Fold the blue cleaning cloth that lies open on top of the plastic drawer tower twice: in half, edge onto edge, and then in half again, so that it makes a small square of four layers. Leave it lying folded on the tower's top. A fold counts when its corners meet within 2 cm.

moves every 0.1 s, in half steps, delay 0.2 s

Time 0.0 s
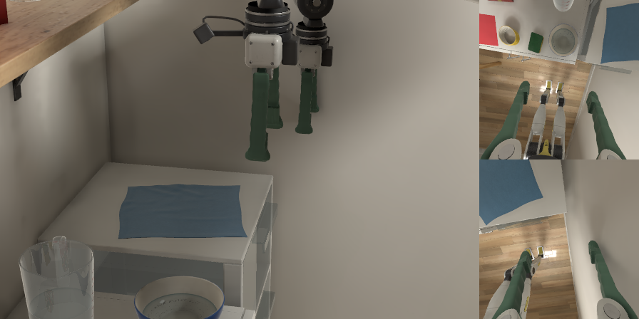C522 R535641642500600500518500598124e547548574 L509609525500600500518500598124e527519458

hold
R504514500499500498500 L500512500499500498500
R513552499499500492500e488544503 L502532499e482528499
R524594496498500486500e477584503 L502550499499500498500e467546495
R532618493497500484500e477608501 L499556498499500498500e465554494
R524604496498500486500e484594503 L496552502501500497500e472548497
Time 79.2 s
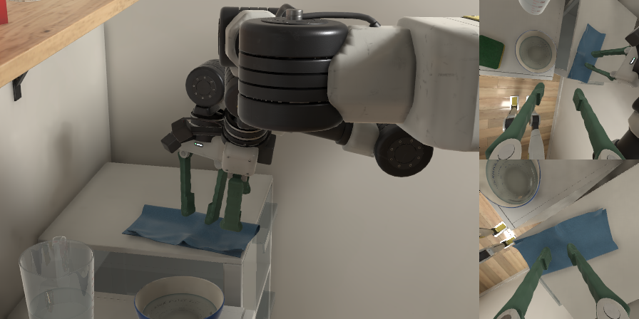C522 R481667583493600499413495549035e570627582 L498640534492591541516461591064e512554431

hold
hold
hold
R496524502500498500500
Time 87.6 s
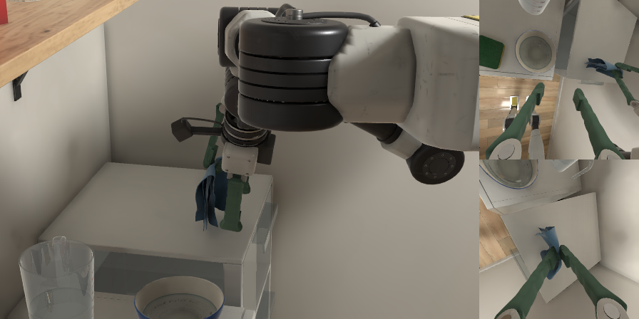C522 R487646590452586514417450524002e590638597 L498640534492591541516461591064e512554431

hold
hold
hold
R540500513502496510500
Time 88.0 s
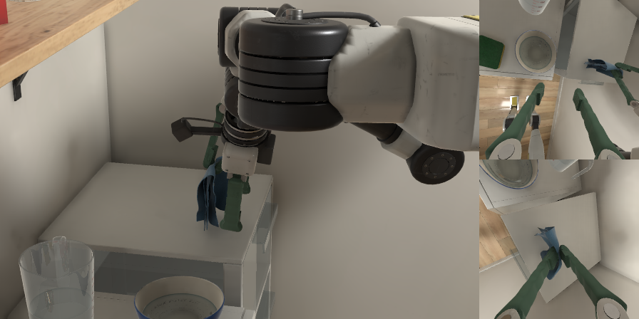C522 R487646590452586514417450524002e590638597 L498640534492591541516461591064e512554431

R582502528504490520500
R598506534506488524500
R596508530505490522500e639538499
R592514521505492517500e634526492
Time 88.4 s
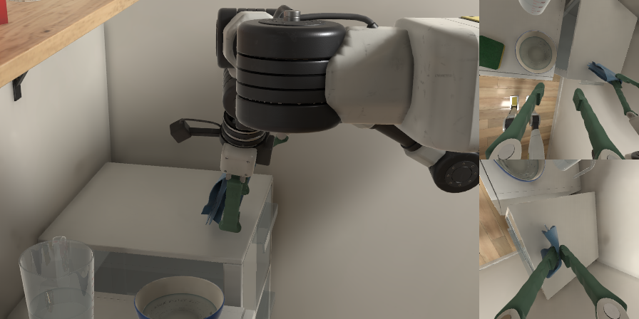C522 R498646594443581513421441519002e602643599 L498640534492591541516461591064e512554431

R585520511505496511500e624516479
R568526501502498506500e600506485
R547532497e571502487
R518536497498500496500e529504481
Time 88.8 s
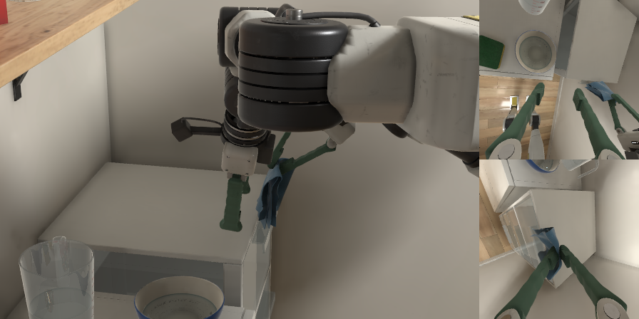C522 R517649597433574512428432513002e631650594 L498640534492591541516461591064e512554431

R488536503500500489500e483504486
R452528510498500479500
R426518515495502474500
R415516515494500470500
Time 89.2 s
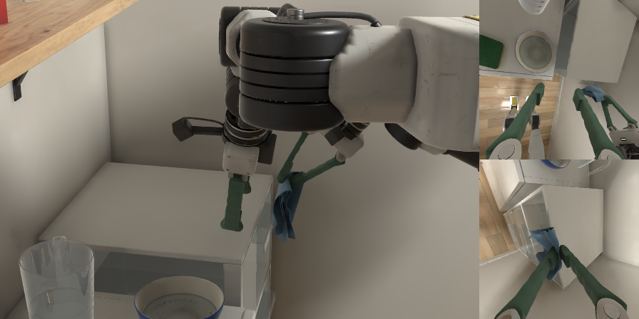C522 R519657597437577511424436513002e638651590 L498639534492591541516461591064e512554431

R413522516494500470500
R413528516495500474500
R413536516496500476500
R417540514496500476500
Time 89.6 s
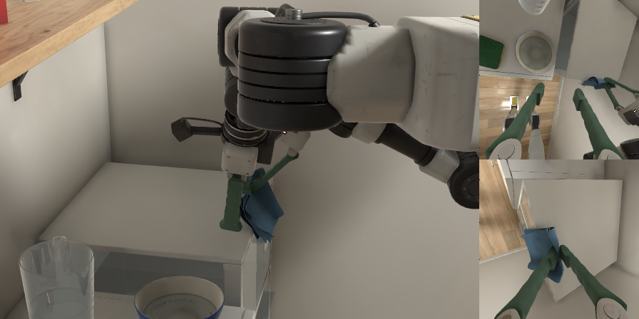C522 R500661601456589508412455516002e609647590 L498640534492591541516461591064e512554431

R419540515497500477500
R428534514497500482500
R436526513498500486500
R449518509500500489500
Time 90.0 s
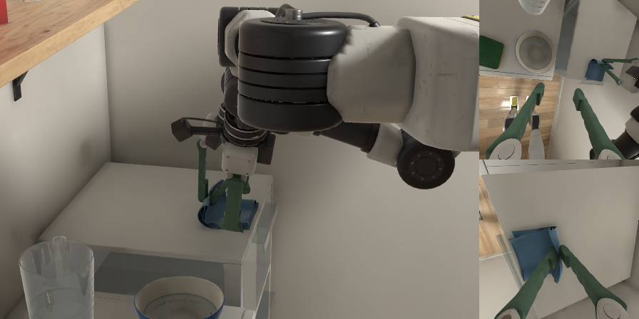C522 R482670604474596505405473517002e584637588 L498640534492591541516461591064e512554431

R462512508499500492511
R474504505
R482498503500500500523
R486496504
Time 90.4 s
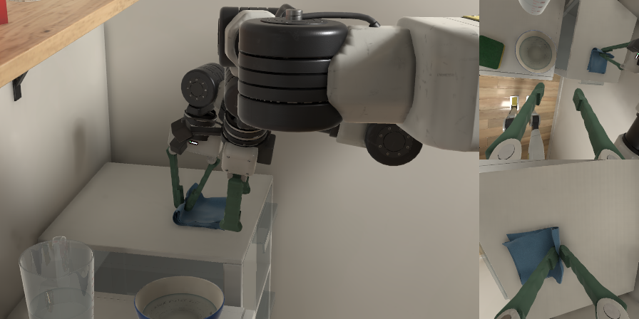C522 R471674606482598503403482517005e569626588 L498640534492591541516461591064e512554431

R484496503
R482500503
R478502505
R478504505
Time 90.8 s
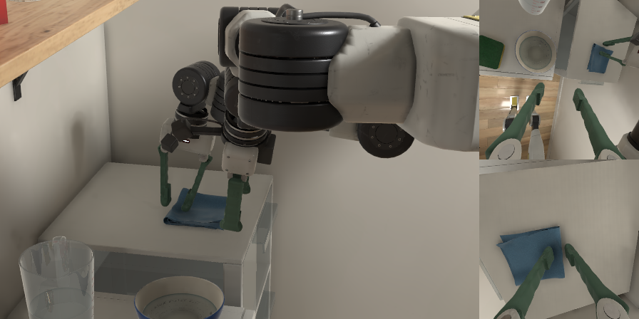C522 R468673606482598503403482517026e566622588 L498640534492591541516461591064e512554431

R480508504
R487506501
hold
hold
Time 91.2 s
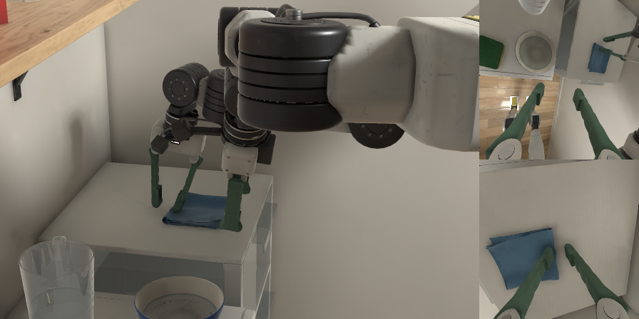C522 R463674608482598503403482517026e562617588 L498640534492591541516461591064e512554431

hold
R503482501502500504500
R509468496501498508505
R533470481502488504500
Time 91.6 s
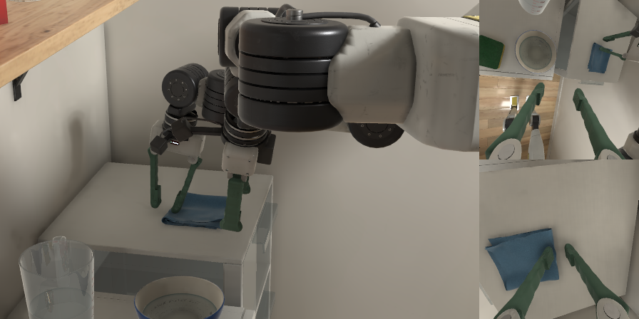C522 R463674607482598503403482517026e561617588 L498640534492591541516461591064e512554431

R558482464501478497509
R568490455500474496500
R569498453499472494500
R569504453499472494500
